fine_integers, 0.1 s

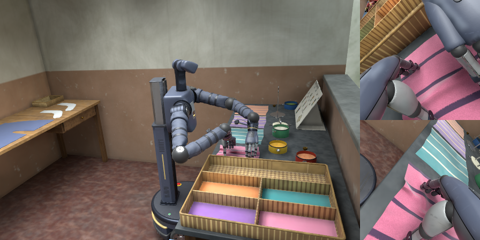R 349 -219 794, 1 2 -100, 16 99 2, 96, tips 15 -12 123, 21 106 124, 4 106 126, -13 106 121, -28 103 103. L 485 -250 794, -1 -1 -100, 16 99 -2, 96, tips 15 12 123, 21 -104 125, 4 -106 125, -13 -107 122, -28 -103 103. Base. Camera 405 -1879 1630, -19 92 -34, 98 17 -8
34949,-21911,79367,2547,31271,280,9600,1506,-1218,12302,2127,10561,12426,424,10578,12556,-1266,10642,12132,-2798,10317,10291,48514,-24997,79387,-2542,-31266,233,9600,1517,1241,12291,2086,-10395,12480,385,-10613,12507,-1277,-10715,12166,-2766,-10301,10298,0,0,0

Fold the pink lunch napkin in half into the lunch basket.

34966,-21948,79293,2552,31289,213,9456,1503,-816,12402,2127,10061,12526,421,10180,12456,-1266,10042,12132,-2798,9917,10491,48528,-25001,79387,-2536,-31262,234,8841,1517,541,12391,2086,-9895,12480,385,-10013,12507,-1277,-10215,12166,-2766,-9901,10498,1,2,1
